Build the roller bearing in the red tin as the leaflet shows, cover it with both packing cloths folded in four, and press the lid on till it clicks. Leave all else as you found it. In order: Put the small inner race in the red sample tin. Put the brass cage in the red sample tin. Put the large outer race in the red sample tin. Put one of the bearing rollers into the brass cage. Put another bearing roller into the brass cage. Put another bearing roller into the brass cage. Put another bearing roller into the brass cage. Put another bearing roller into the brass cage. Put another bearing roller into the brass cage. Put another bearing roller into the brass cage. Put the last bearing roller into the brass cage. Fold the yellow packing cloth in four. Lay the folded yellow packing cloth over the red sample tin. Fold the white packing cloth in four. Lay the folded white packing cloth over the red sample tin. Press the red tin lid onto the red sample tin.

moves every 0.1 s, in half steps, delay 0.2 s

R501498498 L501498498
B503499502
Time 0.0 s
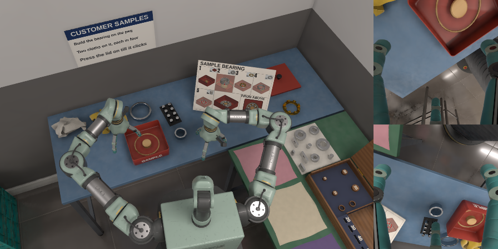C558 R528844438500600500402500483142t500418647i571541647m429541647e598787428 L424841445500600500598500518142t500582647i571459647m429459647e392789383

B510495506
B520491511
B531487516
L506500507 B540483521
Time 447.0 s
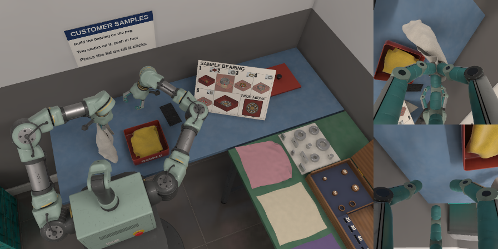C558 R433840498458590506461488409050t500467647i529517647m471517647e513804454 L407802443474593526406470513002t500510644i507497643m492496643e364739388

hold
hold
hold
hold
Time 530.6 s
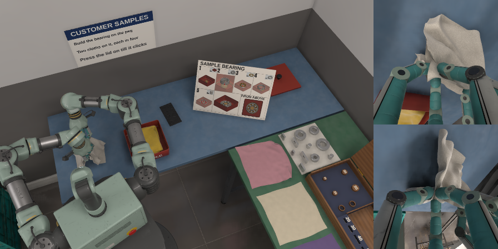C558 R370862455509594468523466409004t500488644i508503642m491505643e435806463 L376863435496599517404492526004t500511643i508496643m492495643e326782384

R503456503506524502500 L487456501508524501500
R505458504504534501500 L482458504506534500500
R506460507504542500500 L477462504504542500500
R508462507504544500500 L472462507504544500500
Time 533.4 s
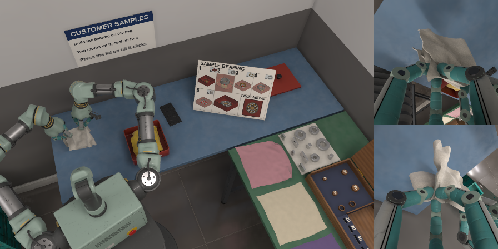C558 R374837459481597485422475443004t500488644i508503642m491506643e456781462 L358838446522596516487486598003t500511643i507496643m491496643e315778373

hold
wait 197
R500490496 L499490497
R500482496 L499482497
R500472496 L501472498
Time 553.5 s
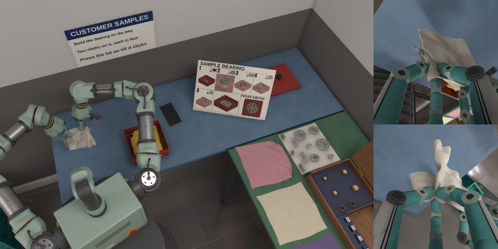C558 R374837459481597485422475442004t500488644i508503642m491506643e456781462 L358838446522596516487486598003t500511643i507496643m491496643e315778373

R500466496 L501468496
R499462497 L501464496
R499462497 L500464496
R499466497 L499466497
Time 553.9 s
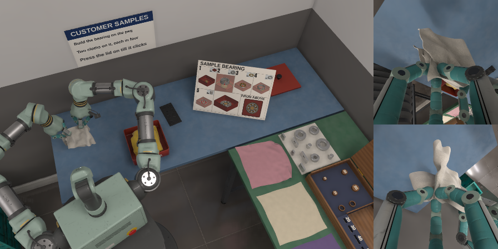C558 R374832459481597485422475442004t500488644i508503642m491506643e456778461 L358833446522596516487486598003t500511643i507496643m491496643e315775372

R499472497 L499472497
R499482497 L501482498
hold
hold
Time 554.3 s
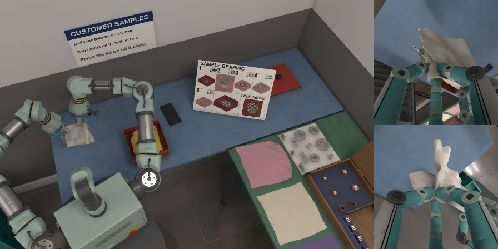C558 R374828459481597485422475442004t500488644i508503642m491506643e456776460 L358829446522596516487486598003t500511643i507496643m491496643e316773372

hold
hold
hold
hold
hold
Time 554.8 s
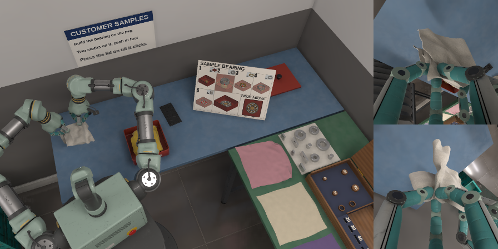C558 R374828459481597485422475442004t500488644i508503642m491506643e456775460 L358829447522596516487486598003t500511643i507496643m491496643e317772372

hold
B499493494
B497481482
B494467469
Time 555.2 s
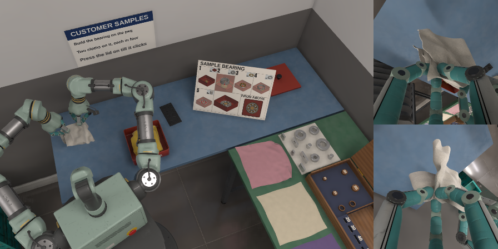C558 R374828459481597485422475443004t500488644i508503642m491506643e457775461 L358829446522596516487486598003t500511643i507496643m491496643e317772373

B491455457
B488446449
R511496500 L511496500 B487442445
B488442445
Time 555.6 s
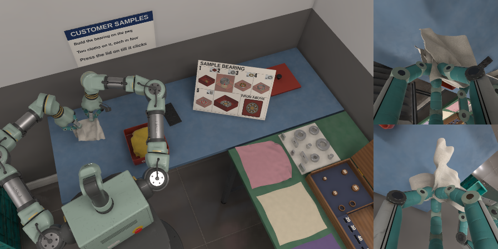C558 R393828467480597487418476449004t500488644i508503642m491506643e476776463 L376829456524596515494486599003t500511643i507496643m491496643e331772385

L493496491500500500500 B489448450
Lm518509488 B491457459
B494469470
B497484484
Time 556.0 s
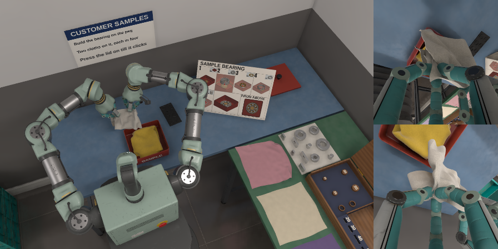C558 R442828480477597490411475463004t500488644i508502642m491506644e523775462 L423829472525596510511487599003t500511643i507496643m491496643e366772411

hold
hold
R495496496501500498500
hold
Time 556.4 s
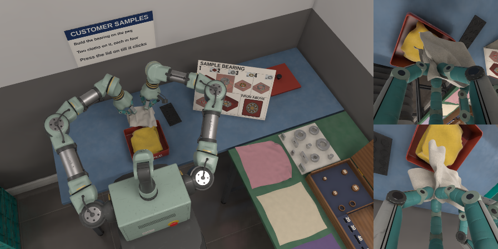C558 R453827482477597491409475467004t500488644i508502642m491506644e530775461 L434829475525596509515487598003t500511643i507496643m491496643e372772414

R513498500
L509496499
hold
hold
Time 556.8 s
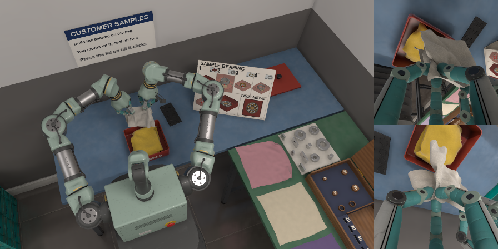C558 R452827482478597491409476467004t500488644i508502642m491506644e530775461 L432829474526596509515487598003t500511643i507496643m491496643e372772415

hold
hold
hold
hold
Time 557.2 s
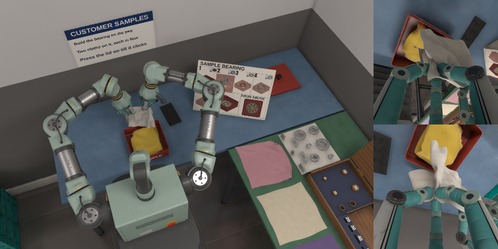C558 R452827482478597491409476467004t500488644i508502642m491506644e530775461 L432829475526596509515487598003t500511643i507496643m491496643e372772415

hold
hold
hold
hold
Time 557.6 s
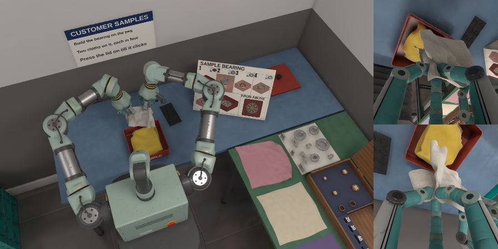C558 R452828482477597491409476467004t500488644i508502642m491506644e530775461 L433829475526596509515487598003t500511643i507496643m491496643e372772415

hold
hold
hold
hold
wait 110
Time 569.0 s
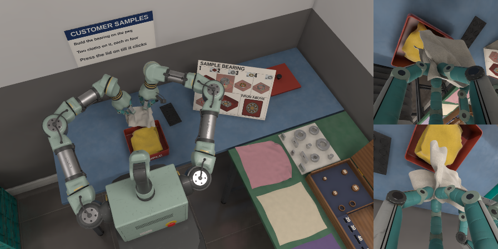C558 R452827482477597491409476467004t500488644i508502642m491506644e530775461 L433829475526596509515487598003t500511643i507496643m491496643e372772415

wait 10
R504498489 L502498488
R507498481498500499500 L507498481498500499500
R513496471 L513496471
R517496466496500499500 L517496466497500497500
R519496460496500499500 L519496460497500497500
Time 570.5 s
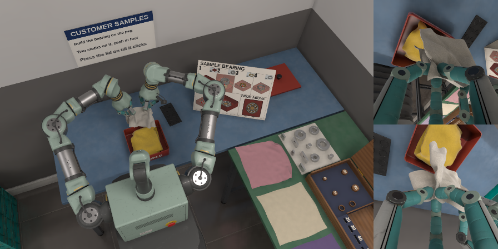C558 R453828480478597490409476467004t500488644i508502642m491506644e532775460 L434829473526596508515488598003t500511643i507496643m491496643e372772414

R521498455494500498500 L520498456495500496500
R523500451494500498500 L524500451495500496500
R526502448494500498500 L526500448495500496500
R528502447494500498500 L527500444495498496500
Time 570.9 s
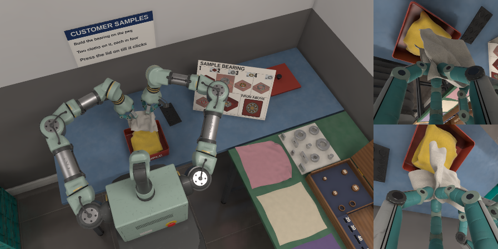C558 R456828473478597488409476467004t500488644i508502642m491506644e536774459 L437829466528596506514489598003t500511643i507496643m491496643e370772413

R529502445492498497500 L528498442495498496500
R529502440492498497500 L529498440496500494500
R529504438492498497500 L529500438494500493500
R530506436492500497500 L530504436493500495500
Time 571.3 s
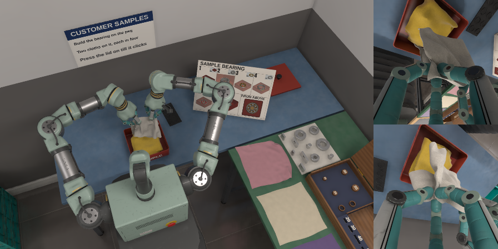C558 R461828464480597484409476468004t500488644i508502642m492506644e542774457 L442829457530595504514492599003t500511643i507496643m491496643e368771412

R533508435492500497500 L533504435493500495500
R534510432491500495500 L534508432491500495500
R537512428491500495500 L535510428491500495500
R535516428491500497500 L535516428491500497500
